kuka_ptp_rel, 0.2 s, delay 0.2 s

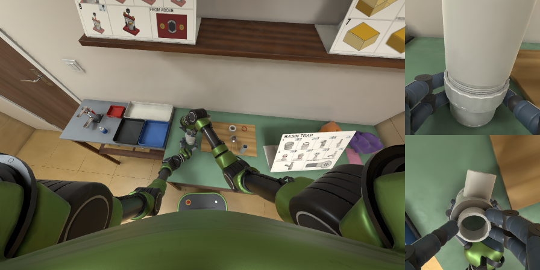R joints -28 18 77 26 -65 137, 542 77 940, -1 -1 -100, -40 -92 1, 31, tips 0 -24 144, 12 23 146, -12 25 146. L joints -4 1 45 111 -55 -38, 538 80 827, 94 -25 -24, -25 -97 -1, 53, tips 0 37 145, 12 -35 146, -12 -31 146. Torso joints 778. Base. Camera 97 -1 1764, 46 -1 -89, -2 -100 0

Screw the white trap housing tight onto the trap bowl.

R: PTP_REL {A1 -0.26, A2 -0.03, A3 0.04, A4 -1.09, A5 0.17, A6 1.30}
R: GRIP(16.1)
L: GRIP(38.7)
L: SET_thumb({thumb_x 0.0, thumb_y 0.0, thumb_z 1.4})
